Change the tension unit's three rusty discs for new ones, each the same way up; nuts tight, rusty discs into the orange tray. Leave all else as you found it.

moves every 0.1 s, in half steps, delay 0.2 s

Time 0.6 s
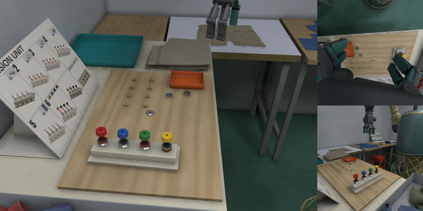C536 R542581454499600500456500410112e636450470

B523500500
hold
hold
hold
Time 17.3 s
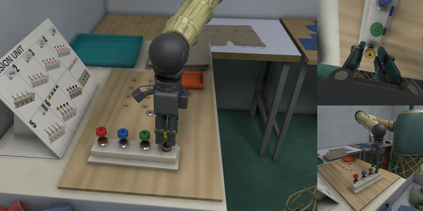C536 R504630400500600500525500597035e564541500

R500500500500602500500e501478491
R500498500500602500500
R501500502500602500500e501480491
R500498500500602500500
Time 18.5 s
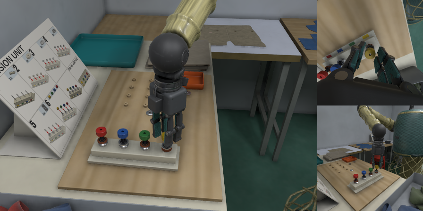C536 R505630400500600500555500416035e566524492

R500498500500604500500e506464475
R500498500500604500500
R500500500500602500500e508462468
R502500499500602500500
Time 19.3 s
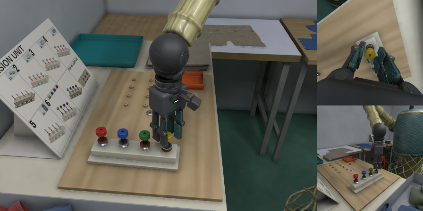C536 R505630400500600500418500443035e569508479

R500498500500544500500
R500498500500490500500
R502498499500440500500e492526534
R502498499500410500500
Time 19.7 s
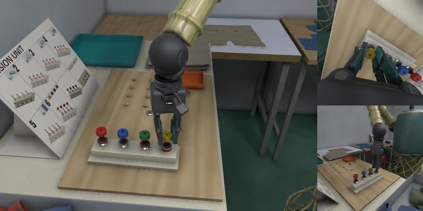C536 R505630400500600500401500486024e571501471

R500498500498398501500e488544552
R500498500500394500500
R500498500499394498500e490546545
R502498499499396498500
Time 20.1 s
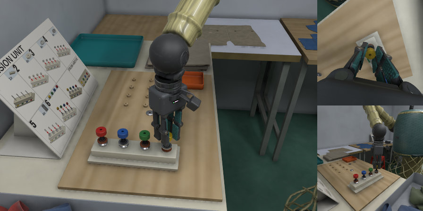C536 R505630400500600501429500429024e569508478

R502498499499396498500e492544539
R501498497499396498500
R502498499499396498500e492546532
R502498499498398501500
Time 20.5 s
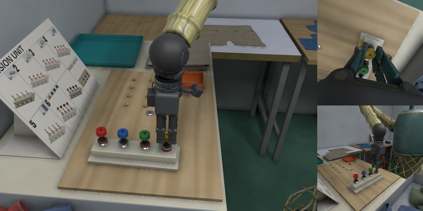C536 R505630400500600501500501400024e567516486

R500500500497398499500e496536527
R500500500499396498500e495538523
R500500500500394500500e495540523
R500498500500396500500
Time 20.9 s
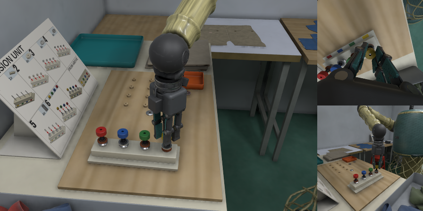C536 R505630400500600500570500428024e566524492

R500498500500396500500e497530516
R500498500500396500500
R502498499499396498500e498528513
R502498499499398498500e498530513
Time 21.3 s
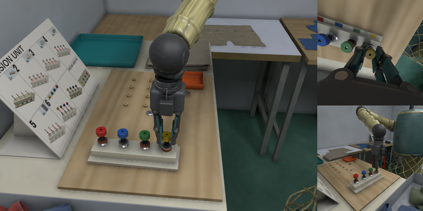C536 R505630400500600500600500498024e565531496

R500498500500396500500e498530513
R500498500500396500500
R500500500500398500500e499522509
R500500500500396500500e499524509
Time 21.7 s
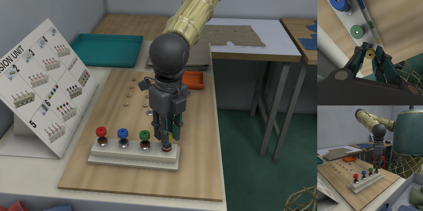C536 R505630400500600500572500569024e565537499

R500500500500394500500e498524507
R500500500500404500500
R500500500500440500500e499512503
R500500500500478500500
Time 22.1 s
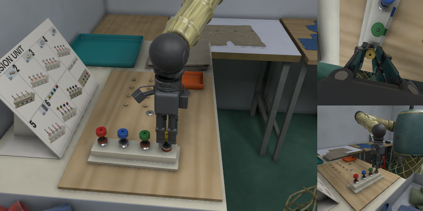C536 R505630400500600500504500600024e564542500

hold
hold
R500500500502516499514
R500500500502534499512
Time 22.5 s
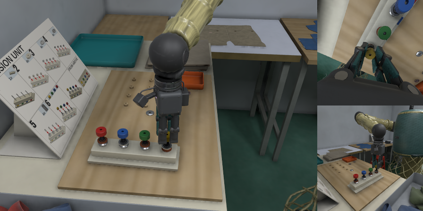C536 R505630400500600500486500599024e564543501

R500500500500562500500e501490497
R501500497500590500500e501490497
R502500499500602500500
R499500498500602500500e501476491
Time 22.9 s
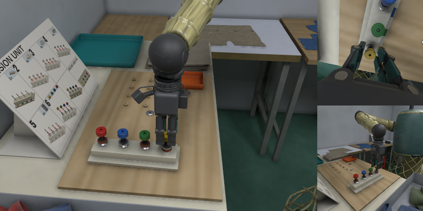C536 R504630400500600500521500598036e564542500

R500500500500604500500e503480495
R500498500500604500500e502480493
R500498500500604500500e501478489
R500498500500604500500
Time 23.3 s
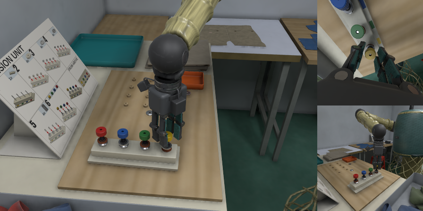C536 R505630400500600500583500555036e565538498

R500498500500604500500e503472489
R500498500500602500500e503476489
R500500500500604500500e501476485
R500498500500604500500
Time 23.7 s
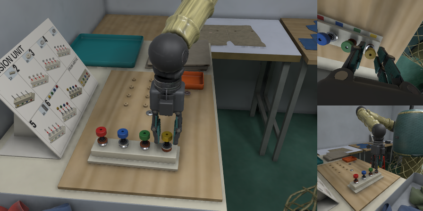C536 R505630400500600500598500481036e565532496

R502500499500602500500e505466482
R500498500500604500500e505470482
R500500500500604500500
R500498500500604500500e505464477
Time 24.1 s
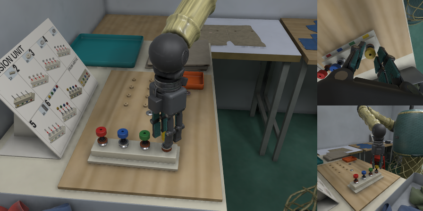C536 R505630400500600500557500418036e566525492

R501498497500602500500
R500498500500602500500e506466475
R500500500500604500500
R502500499500604500500e508462468
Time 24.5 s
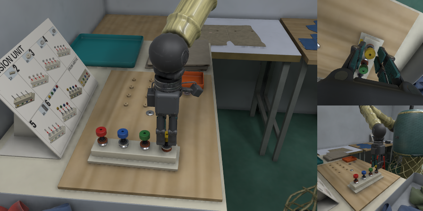C536 R505630400500600500483500402036e567517487

R500498500500602500500
R500498500500602500500e510460461
R500498500500604500500
R500500500500594500482e512464458
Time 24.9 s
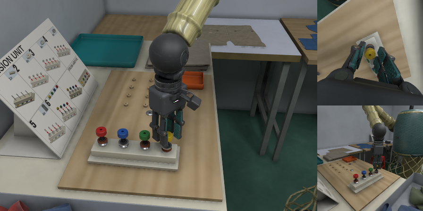C536 R505630400500600500419500442036e569509480

R500500500500546500500
R500500500500490500500
R501500502500440500500e493524530
R500500500500408500500
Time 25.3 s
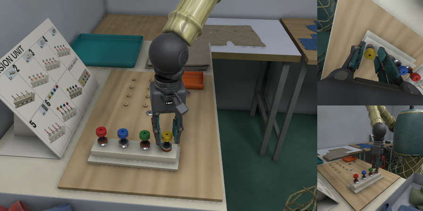C536 R504630400500600500401500486036e571502472

R500500500500396500500e488544548
R500500500500394500500
R500500500500394500500e490544541
R500500500500394500500
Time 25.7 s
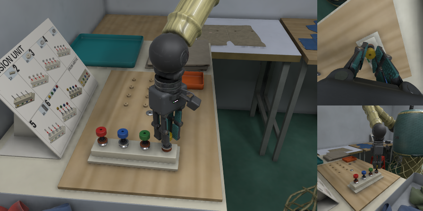C536 R505630400500600500431500428023e569509480

R500500500499394498500e493542536
R501500497499394498500e492544534
R501500497500396500500
R501500497500396500500e495536525
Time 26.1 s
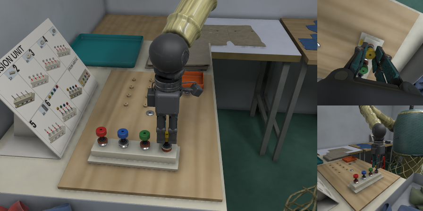C536 R505630400500600500503500400023e567518487

R499500498499394498500e493544523
R500500500499394498500e495540523
R500500500500394500500
R500498500500394500500e497532518
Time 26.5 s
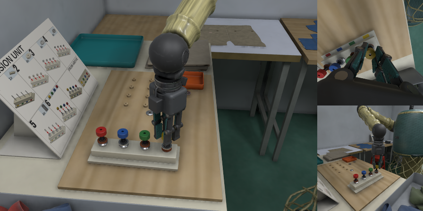C536 R505630400500600500573500432023e566526493

R499500498500394500500
R500500500499394498500e496534514
R499500498500394500500
R499500498500394500500e498528513
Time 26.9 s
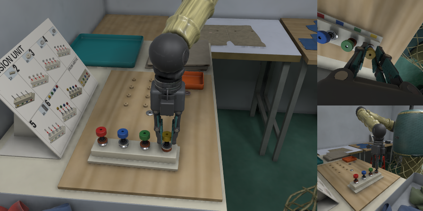C536 R505630400500600500600500504023e565532496

R499500498499394498500
R500500500499394498500e499526511
R500500500500394500500e499526509
R500500500500394500500
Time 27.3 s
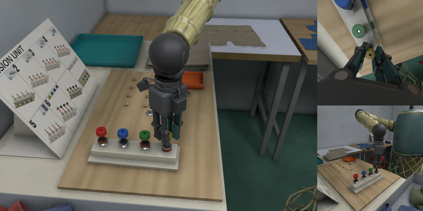C536 R505630400500600500567500574023e565538499

R500502500500394500500e497522505
R500502500500402500500
R500502500500438500500
R502502499500476500500e497510499
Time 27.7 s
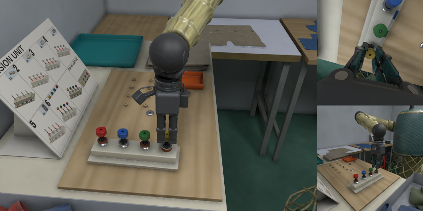C536 R505630400500600500495500600023e564543500

hold
hold
R500500500
R499498498
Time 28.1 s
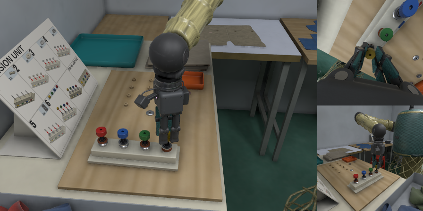C536 R505630400500600500476500597023e564545501

R499494498
R502492499
R500492500
hold
R500498500
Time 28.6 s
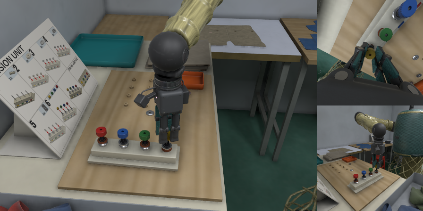C536 R505629400500600500476500597023e564544501

hold
hold
R500490500
R502480499
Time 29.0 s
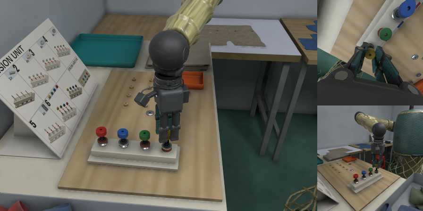C536 R505628400500600500476500597023e564544501

R514466498
R528462497e508478510
R558478496e511484520
R580508495e513490525
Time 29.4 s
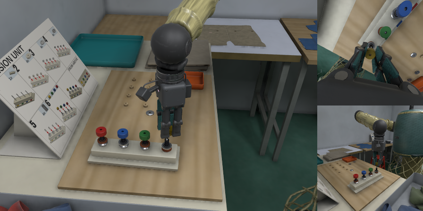C536 R506623400499600500476500597023e565541502

R577548496e506510519
R556578496e496536508
R533592498e492548501
R516586499e490548495
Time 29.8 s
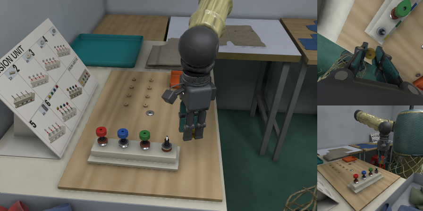C536 R522628399499600500476500597023e567539506

R508568499e492540494
R506550500
R502536499
R500524500
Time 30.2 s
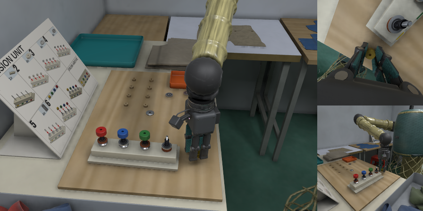C536 R525645399500600500476500597023e565548506

hold
R500502500500500500515
R500500500500500500514
hold
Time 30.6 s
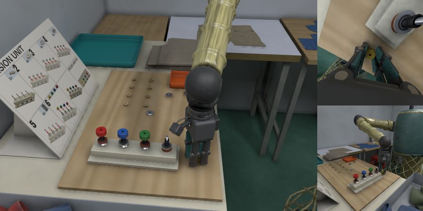C536 R525649399500600500476500597023e565551505

hold
hold
R499500498
hold
hold
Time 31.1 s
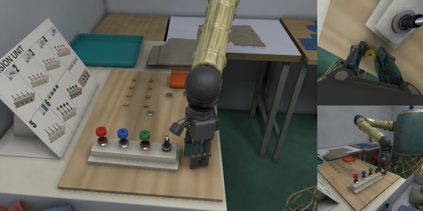C536 R525649399500600500476500597037e565551505

hold
R502490499
R500482500e504492505
R500472500e504488505
R500468500500500500493e503486503
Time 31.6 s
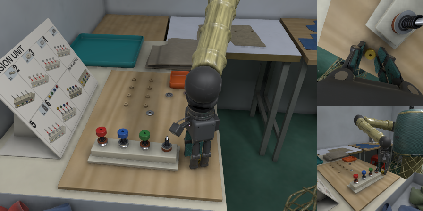C536 R525649399500600500476500597037e565550505

R498456501e503478501
R496444499e506472504
R484422501e507460502
R472412505e509456503
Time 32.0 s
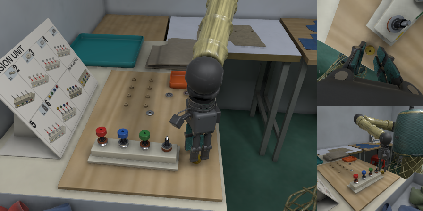C536 R525642399500600500476500597030e566547506

R450420508e504464494
R435446507e498484486
R435486507e493504485
R447516507e491516486
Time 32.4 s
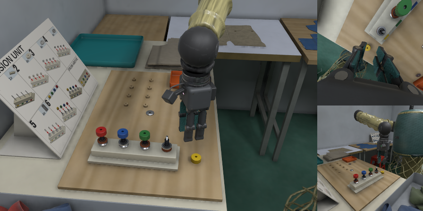C536 R519624400499600500476500597030e567539506

R472528505e492518490
R492524501e494518494
R500514500e497508499
hold
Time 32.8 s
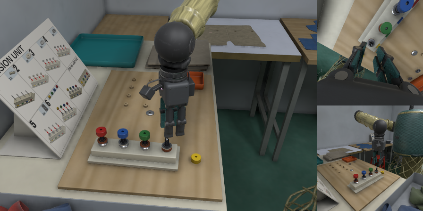C536 R508625401500600500476500597030e566541503

hold
hold
R500510500
R502522499
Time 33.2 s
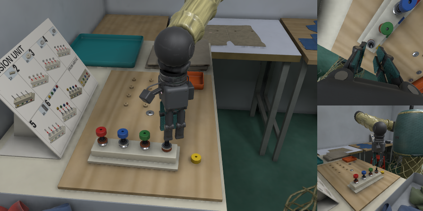C536 R508627401500600500476500597030e565542503

R502530499
R502530499e497518499
R500524500e498516501
R500518500e497514499
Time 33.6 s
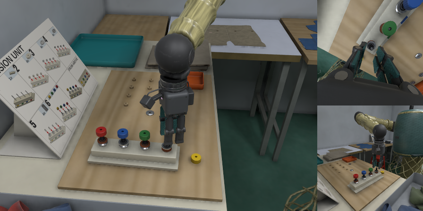C536 R508632401500600500476500597030e565543503

hold
hold
R500498500500500500478
hold
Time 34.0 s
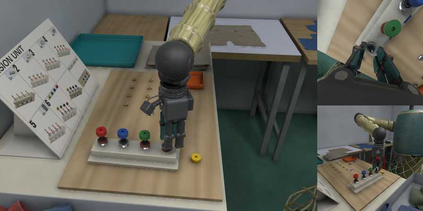C536 R508635401500600500476500597030e565546503

hold
hold
hold
hold
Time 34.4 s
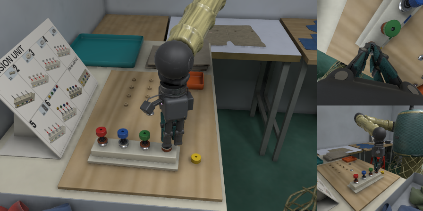C536 R508635401500600500476500597011e565546503

R500478500
R501456502
R501442502e506472504
R503440501e506476506
R513450506
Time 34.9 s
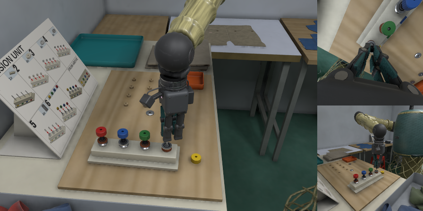C536 R508629401500600500476500597011e565543503

R530472513
R550508526
R565540538e521512550
R568564541e519528551
